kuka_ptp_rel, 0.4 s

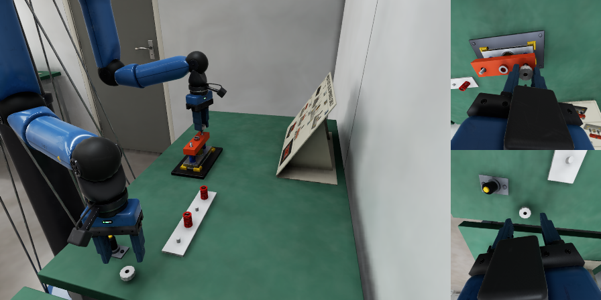R joints 35 -12 105 0 -92 -130, 308 -374 68, 0 0 -100, 100 9 0, 58. L joints -8 -6 109 0 -103 158, 393 174 125, 0 0 -100, 50 87 0, 29. Torso joints 815. Base. Camera 556 -762 512, -7 88 -46, 100 7 -3

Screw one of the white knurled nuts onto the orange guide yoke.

L: PTP_REL {A1 -0.07, A2 -0.14, A3 -0.17, A4 0.00, A5 0.31, A6 0.07}
L: GRIP(0.0)
